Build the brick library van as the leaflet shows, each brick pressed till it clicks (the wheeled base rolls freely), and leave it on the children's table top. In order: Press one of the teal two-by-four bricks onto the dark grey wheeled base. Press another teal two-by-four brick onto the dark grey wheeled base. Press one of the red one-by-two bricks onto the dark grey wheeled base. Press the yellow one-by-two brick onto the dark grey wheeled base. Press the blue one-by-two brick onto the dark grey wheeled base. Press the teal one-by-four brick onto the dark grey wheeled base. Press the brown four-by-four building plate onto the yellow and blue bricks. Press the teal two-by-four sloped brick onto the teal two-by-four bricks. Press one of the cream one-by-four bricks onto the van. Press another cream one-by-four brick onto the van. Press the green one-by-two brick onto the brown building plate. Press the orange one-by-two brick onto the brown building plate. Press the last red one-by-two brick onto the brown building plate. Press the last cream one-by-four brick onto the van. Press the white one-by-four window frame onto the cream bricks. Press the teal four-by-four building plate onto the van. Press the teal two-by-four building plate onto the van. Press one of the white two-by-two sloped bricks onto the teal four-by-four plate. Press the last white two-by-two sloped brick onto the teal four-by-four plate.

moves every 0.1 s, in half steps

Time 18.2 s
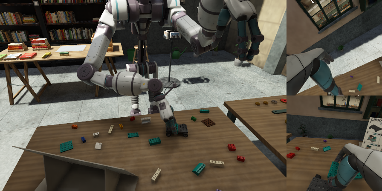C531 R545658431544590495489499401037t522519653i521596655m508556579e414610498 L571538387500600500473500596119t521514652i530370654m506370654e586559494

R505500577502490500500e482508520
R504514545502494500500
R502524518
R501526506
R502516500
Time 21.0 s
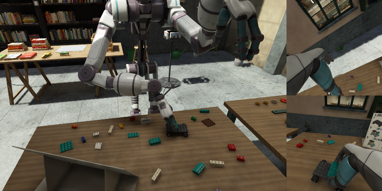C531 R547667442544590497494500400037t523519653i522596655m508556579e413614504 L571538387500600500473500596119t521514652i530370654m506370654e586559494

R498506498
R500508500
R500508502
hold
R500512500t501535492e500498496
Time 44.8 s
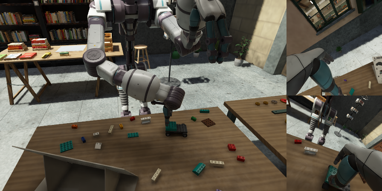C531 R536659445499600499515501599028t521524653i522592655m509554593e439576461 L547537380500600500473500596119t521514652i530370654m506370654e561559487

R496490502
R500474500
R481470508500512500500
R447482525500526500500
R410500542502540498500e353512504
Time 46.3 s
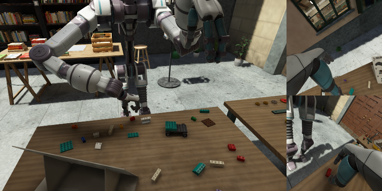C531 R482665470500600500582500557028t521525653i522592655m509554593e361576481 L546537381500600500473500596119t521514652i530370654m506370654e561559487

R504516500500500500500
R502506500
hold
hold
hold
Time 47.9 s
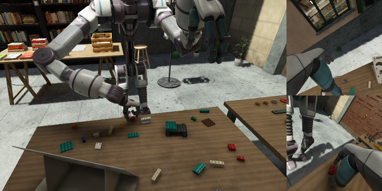C531 R483674470500600500582500557028t521525653i522592655m509554593e363581482 L546537380500600500473500596119t521514652i530370654m506370654e561559487

R502516500
hold
hold
Rt500502500i500497500
Rt500506500i500494500
Rt500509500i501491500
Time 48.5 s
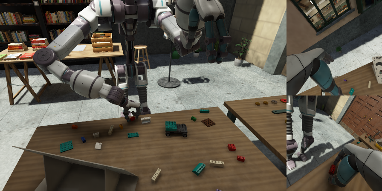C531 R483675470500600500582500557026t522526653i522590655m509554593e364582482 L546537380500600500473500596119t521514652i530370654m506370654e561559487

Rt500510500
Rt500504500i501494500
Rt499500500i500498500
Rt501510497i502487497m500500498
Rt502523493i503477492m500499496
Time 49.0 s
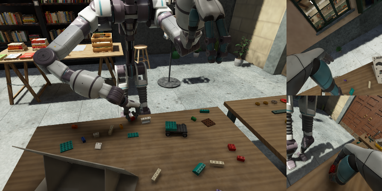C531 R483675470500600500582500557014t521534653i523582655m509554593e364582483 L546537380500600500473500596119t521514652i530370654m506370654e561559487

Rt503529490i504472489
Rt503526492i504474491m500500496
Rt503527491i504473491m500500496
Rt503528491m500500496
Rt503526492i504474491m500500496
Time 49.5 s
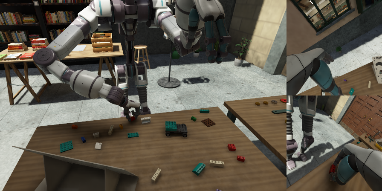C531 R483675470500600500582500557012t521535653i523581655m509554587e364582483 L546537380500600500473500596119t521514652i530370654m506370654e561559487

Rt503524493i504475492m500500496
R500490502t503522494i504478493m500500496
R502472502t503520494i504479493m500500496
R508450501500498500500t503519495i503480494m500501497e495476489
R514430497500496500500i502481494e500470482
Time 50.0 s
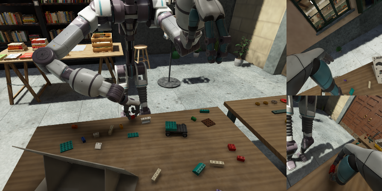C531 R484672470500600500582500557012t521535653i524581655m509554580e363580482 L546537380500600500473500596119t521514652i530370654m506370654e561559487

R531422489500490500500m500502499e519474472
R554424481502482500500t502519495m500501499e548484458
R583442470502472500500e590496444
R607468456502464500500e626508435
R619490449500458500500e652514438
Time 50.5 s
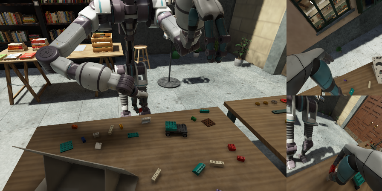C531 R499654465501600500570499571013t521535653i523580655m509556578e378576471 L546537381500600500473500596119t521514652i530370654m506370654e561559487

R621496447500456502500e664510445
R623492449498456502500e671502454
R625494451498456500500e678496464
R625502455498456500500e683494477
R623502453498458502500e688486489
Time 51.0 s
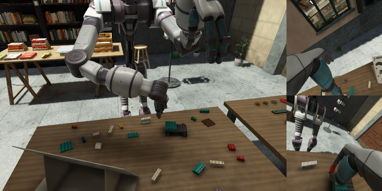C531 R530654452501600501538499593013t521535653i523580655m509556578e421578460 L546538380500600500473500596119t521514652i530370654m506370654e561559487

R619498453498460502500e686478503
R609498456496464502500e677474516
R586504466496472500500e647478522
R554516479496482500500
R523526488496492502500
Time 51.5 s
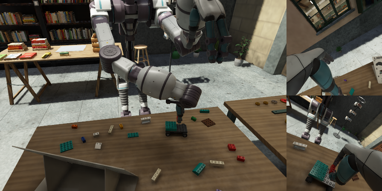C531 R554654443501600502511498599013t521535653i523580655m509556578e461573464 L547537380500600500473500596119t521514652i530370654m506370654e561559487

R507528495
R500522496
R498514500498500500500
hold
hold
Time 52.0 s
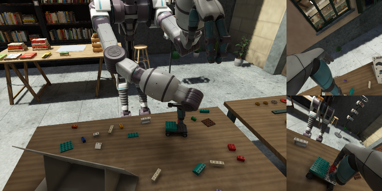C531 R555659442500600500510500600013t521535653i523580655m509556578e465574466 L546537380500600500473500596119t521514652i530370654m506370654e561559487

hold
hold
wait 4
R498500502
R494500503500502500500
R494508503
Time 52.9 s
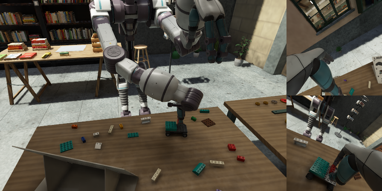C531 R554659442500600500510500599013t521535653i523580655m509556578e463575466 L546537380500600500473500596119t521514652i530370654m506370654e561559487

R498516502
R500524502
R500526500
R500522500
R500516500
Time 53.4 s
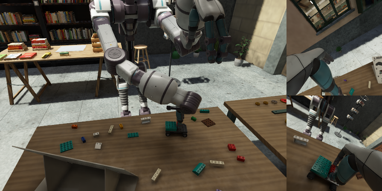C531 R554664443500600500511500599013t521535653i523580655m509556578e465577467 L546538380500600500473500596119t521514652i530370654m506370654e561559487

R498510500
R498508502
hold
hold
hold
hold
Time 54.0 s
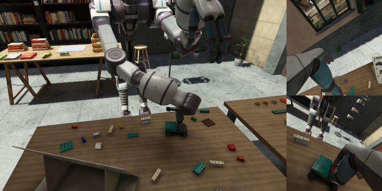C531 R554666443500600500511500599013t521535653i523580655m509556578e465578468 L546537380500600500473500596119t521514652i530370654m506370654e561559487

R500502500
R498504498
R498506502
R500504504
R499502506
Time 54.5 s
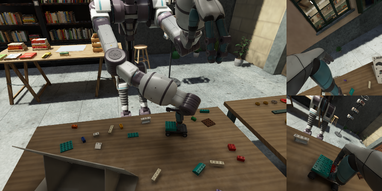C531 R553666443500600500511500599013t521534653i523580655m509556578e465578468 L546537380500600500473500596119t521514652i530370654m506370654e561559487

hold
R500502500
R500502496
R500504496t504520495
R500504498
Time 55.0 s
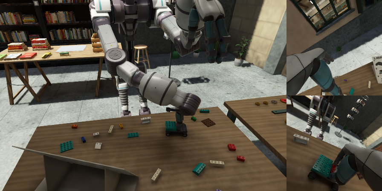C531 R554667443500600500511500599013t521535653i523580655m509556578e465578468 L546537381500600500473500596119t521514652i530370654m506370654e561559487

hold
hold
hold
R500506498
R500510498
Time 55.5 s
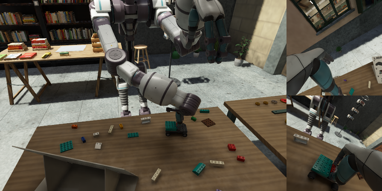C531 R554667443500600500510500599013t522535653i523580655m509556578e465578468 L546537381500600500473500596119t521514652i530370654m506370654e561559487

R500512498
R498516498
R498518498
R498520496t501520494i503481494
hold
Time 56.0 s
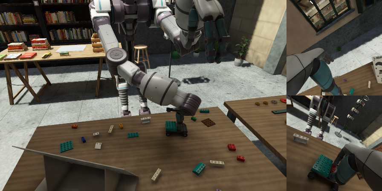C531 R554667443500600500510500599013t522534653i523580654m509556578e466578469 L546538381500600500473500596119t521514652i530370654m506370654e561559488

hold
Rt502524493i504477493
R498520496t502526492i504475492
Rt502527491i504474491
hold
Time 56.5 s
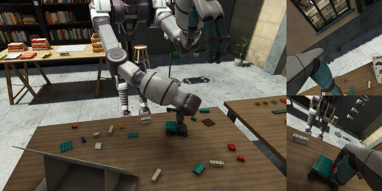C531 R554667443500600500511500599013t521535653i523580654m509556578e467578469 L546538381500600500473500596119t521514652i530370654m506370654e561559487

hold
hold
R498522498
hold
hold
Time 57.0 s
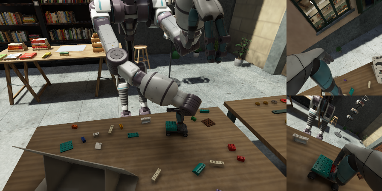C531 R554667443500600501511499599013t521535653i523580654m509556578e467579469 L546537381500600500473500596119t521514652i530370654m506370654e561559487

hold
hold
hold
hold
hold
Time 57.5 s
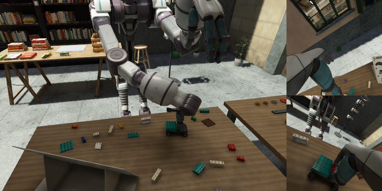C531 R554667443500600501511499599013t521535653i523580654m509556578e467579469 L546537381500600500473500596119t521514652i530370654m506370654e561559487

R498516498
R498508498
R498502498e491494493
R498496498
R498490500
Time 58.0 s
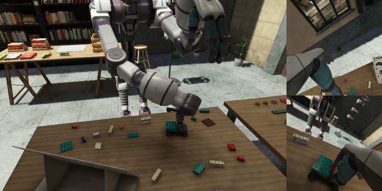C531 R554666443500600500511500599013t521535653i523580654m509556578e465578468 L546537380500600500473500596119t521514652i530370654m506370654e561559487

R498488500
R500492502
hold
Rt504526492
hold
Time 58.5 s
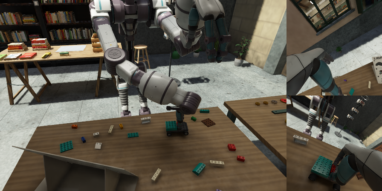C531 R554665443500600500511500599013t521535653i523580654m509556578e464577467 L546537380500600500473500596119t521514652i530370654m506370654e561559487

hold
Rt503525493i504475492
hold
hold
Rt503524493i504477492
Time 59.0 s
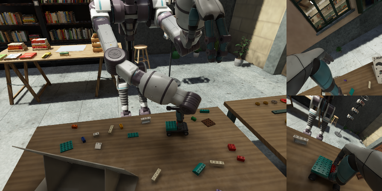C531 R554665443500600500511500599013t521535653i523580655m509556578e464577467 L546537381500600500473500596119t521514652i530370654m506370654e561559487

Rt503522494i503479493
Rt503520494i503480494
Ri503481494
Rt503519495
hold
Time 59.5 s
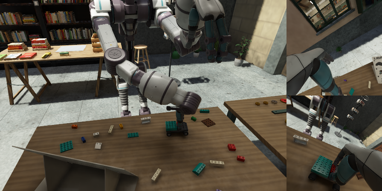C531 R554665443500600500511500599013t521534653i523580655m509556578e464577467 L546537380500600500473500596119t521514652i530370654m506370654e561559487

hold
R500506500
R500508500
R498508502
R498506502
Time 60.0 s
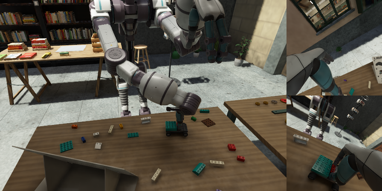C531 R554666443500600500511500599013t521534653i523580655m509556578e465578468 L546537380500600500473500596119t521514652i530370654m506370654e561559487

hold
R502504500
hold
hold
hold
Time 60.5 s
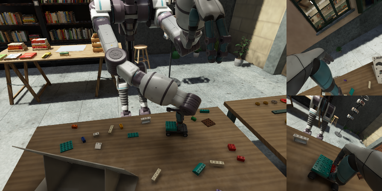C531 R554666443500600500511500599013t521534653i523580655m509556578e465578468 L546537380500600500473500596119t521514652i530370654m506370654e561559487

hold
hold
hold
hold
hold
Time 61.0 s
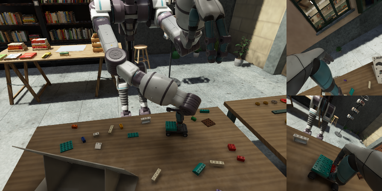C531 R554667443500600500511500599013t521534653i523580655m509556578e465578468 L546537380500600500473500596119t521514652i530370654m506370654e561559487

R500506500
R500510500
R500514502
R498518502
R498520500t502521494i503481494
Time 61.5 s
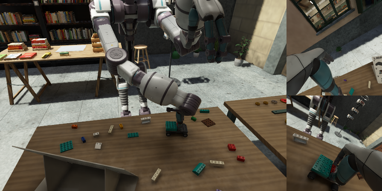C531 R554667443500600500511500599014t521534653i523579654m509556578e466578468 L546537381500600500473500596119t521514652i530370654m506370654e561559487

R496524500t502523494i503480494
Rt502524493i503479493
Ri504478493
hold
hold
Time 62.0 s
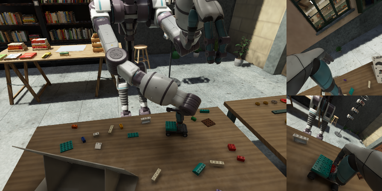C531 R554667443500600500511500599014t521533653i524579654m509556578e466578468 L546538381500600500473500596119t521514652i530370654m506370654e561559487

hold
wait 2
R496526498
R496528498
hold
hold
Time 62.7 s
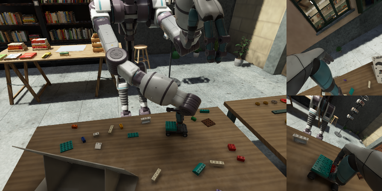C531 R554667443500600500511500599014t522534653i524579654m509556578e466578469 L546537381500600500473500596119t521514652i530370654m506370654e561559487

hold
hold
hold
R498518500
R498510500
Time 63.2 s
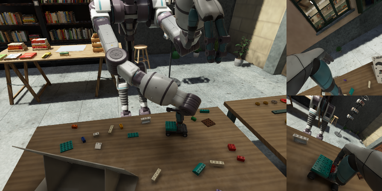C531 R554667443500600500511500599014t522534653i524579654m509556578e466578468 L546538381500600500473500596119t521514652i530370654m506370654e561559487

R498500498
R498494498t501519495i502483495
R498492500t501506499i501494499
Rt501499500i500499500
Ri500500499
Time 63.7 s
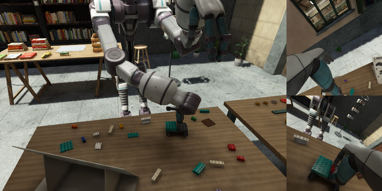C531 R554665443500600499511501599016t521532653i524581655m509556578e464578467 L546536381500600500473500596119t521514652i530370654m506370654e561559487

R500504502t500499500
Rt500499500i500501500
Rt500497500i500502500
Ri500503500
Ri500502500
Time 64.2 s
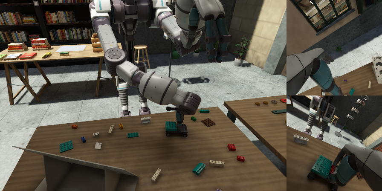C531 R554665443500600500511500599020t521529653i524583654m509556578e464578467 L546537380500600500473500596119t521514652i530370654m506370654e561559487

Ri499502500m500499505
Rt500501500i499502500m500498509
R498502502m500498509
R496498502t500503500i500500501m500500510
Rt500506500i500497501
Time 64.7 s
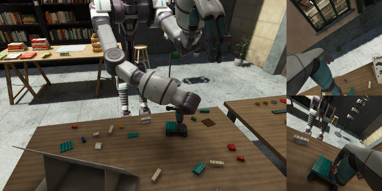C531 R553665443500600500511500599019t521531653i523586655m509554591e464578467 L546537380500600500473500596119t521514652i530370654m506370654e561559487

Ri500496500
Rt500501500i500494500
Rt501506498i501492498m500500499
Rt502518495i503482495m500500496
R498504500t503528491i505474490
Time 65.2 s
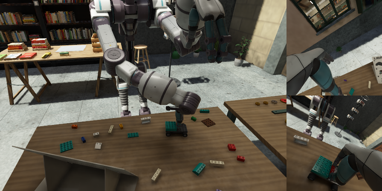C531 R553665443500600500511500599012t522535653i523580655m509554590e463578467 L546537380500600500473500596119t521514652i530370654m506370654e561559487

R498508500i504476491m500500496
R498516500t502527491i504475491m500500496
R498520500t502523493i503479493m500500496
R498526502t502518495i503484495m500500496
Rt501512497i501488497m500500496
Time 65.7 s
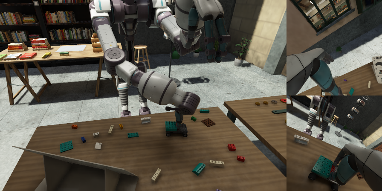C531 R553665443500600499511501599011t521536652i524580654m509555584e464578468 L546537381500600500473500596119t521514652i530370654m506370654e561559487

Rt501507499i501491498m500500498
Rt500504500i500495499m500500501
R498522500t501504500m500500503
Rm500500504
Rt502508498i501494499
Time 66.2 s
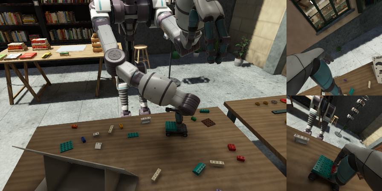C531 R553667443500600500511500599014t521533653i523580654m509554586e464579468 L546538381500600500473500596119t521514652i530370654m506370654e561559487

Rt501509498i501493499
Rt501510498i501492498
Rt501511498i501491498
Rt502512498i502490498m500500499
Rt501511498i501491498
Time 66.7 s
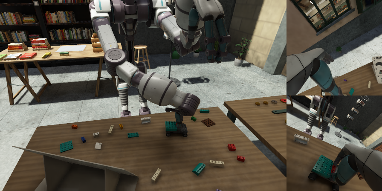C531 R553667443500600500511500599014t521533653i523580654m509555587e465579468 L546537381500600500473500596119t521514652i530370654m506370654e561559487

R498506500t500504499i500496499
R498500500t500499500i499500500m500500501e493494493
R500496500i500501500m500500501e493492493
R500494500t500499500i500501500e496494498
R500494500t500499500i500501500e498496500
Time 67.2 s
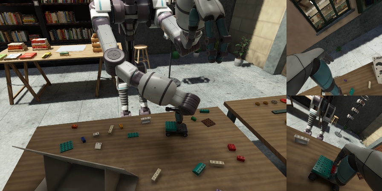C531 R553666443500600500511500599017t520531653i523582654m509555587e463578467 L546537380500600500473500596119t521514652i530370654m506370654e561559487

R500494502t500500499i500500499
R500482502t500497500i499503500
R500464500500504500500t501494500i499508500m500500502
R478454498500522500500t501494500m500500503
R449464505502544500500i499506500m499499504
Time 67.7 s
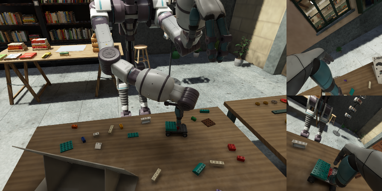C531 R552659443500600499516501599025t521526653i522588654m509554589e458576464 L547537380500600500473500596119t521514652i530370654m506370654e561559487

R423482509502564498500m499500504e332516474
R413494510502574498500e316518487
R407498509502578498500e313516501
R407502511504578498500e320514515
R409502510502578498500e327506524
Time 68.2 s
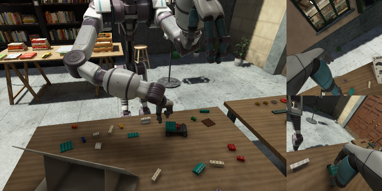C531 R529656445499600499574501567028t521525653i522591654m508554592e415579461 L546537380500600500473500596119t521514652i530370654m506370654e561559487

R409500508502578498500e336496533
R407504507502578498500e346492540
R407504507500578498500e355488545
R409504508500578498500e367488550
R411502506500578498500
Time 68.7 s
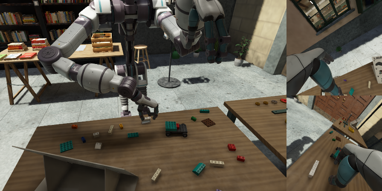C531 R509656447499600500599501512028t521525653i522591654m508554592e378576471 L546537380500600500473500596119t521514652i530370654m506370654e561559487

R409502508500578498500
R409504510500578498500
R407504511500578498500
R407502511500576500500
R407502511498578500500
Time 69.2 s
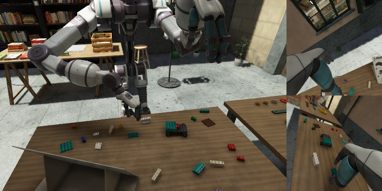C531 R483656449500600501581500442028t521525653i522591654m508554592e354579489 L546537380500600500473500596119t521514652i530370654m506370654e561559487

R409506512498578502500
R412520514498572502500
R423534511500564502500e473522550
R449550507500544502500e489524533
R476554502e505524516
